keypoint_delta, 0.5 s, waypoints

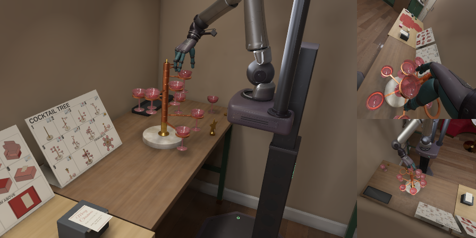R 55 382 1479, 0 100 -1, -68 -1 -73, 95, tips 15 -8 124, 24 102 125, 6 101 126, -10 40 66, -21 39 59. Base. Camera 775, 2 41 91, 100 -6 0

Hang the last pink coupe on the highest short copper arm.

R542460557515499491484499512t500499500i500500500m500501500r500500500l500500500 B500500500
